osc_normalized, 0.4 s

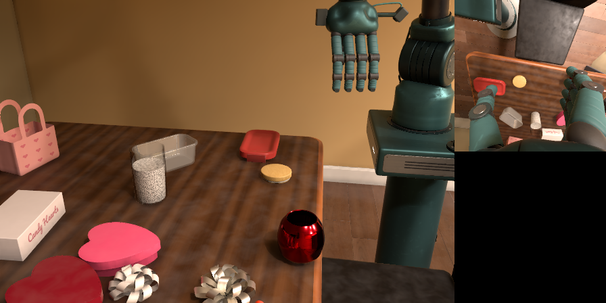R 259 355 271, 0 0 -100, -20 98 0, 121, tips 0 -71 145, 35 68 147, 12 68 147, -12 68 147, -35 68 147. Camera 316 1294 508, 19 -89 -41, -98 -20 -2

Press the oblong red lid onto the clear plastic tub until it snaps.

[0.239, -0.237, -0.226, -0.002, -0.003, 0.450, -0.77, 0.000, 0.043, 0.012, 0.000, -0.013, 0.001, 0.000, -0.013, 0.001, 0.000, -0.013, 0.001, 0.000, -0.013, 0.001]
